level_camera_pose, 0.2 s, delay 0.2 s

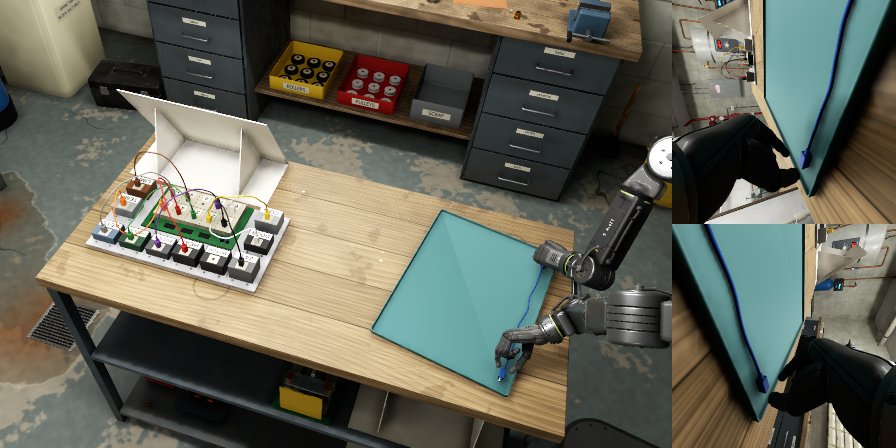R 599 1177 964, 34 71 62, -88 0 48, 9, tips 13 24 104, 13 54 105, 5 37 62, -8 34 55, -18 33 50. L 432 1177 654, -34 71 -62, 88 0 -48, 9, tips 13 -24 104, 13 -54 105, 5 -37 63, -8 -34 56, -18 -33 50. Base. Camera 1214, 3 74 67, 100 -5 0
R650794491534571562412500548009t500500500i500500500m500500500r500500500l500500500 L608794413466571438588500452009t500500500i500500500m500500500r500500500l500500500 B500500500

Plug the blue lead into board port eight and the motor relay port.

R650796492534571562412500548009m500500499r500500499 L608795413466571438588500452010m500501500
